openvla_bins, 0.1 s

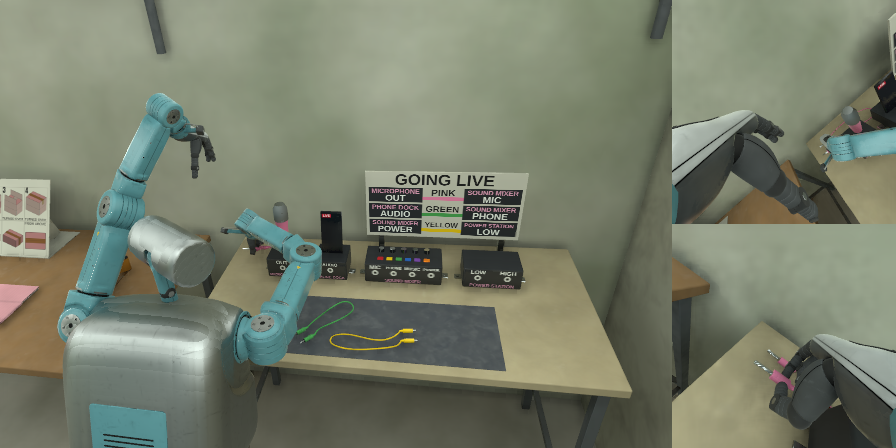R -291 100 1709, -7 84 54, 21 -52 83, 0, tips 18 35 106, 18 57 108, 6 44 64. L -383 -168 1350, 6 86 51, -17 51 -84, 96, tips 15 12 123, 21 -106 124, 4 -106 125. Base. Camera 967, -6 -86 -51

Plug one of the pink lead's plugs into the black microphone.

124 132 111 126 136 134 0 128 128 128 128 128 128 128 128 128 128 128 128 128 128 128 255 128 128 128 128 128 128 128 128 128 128 128 128
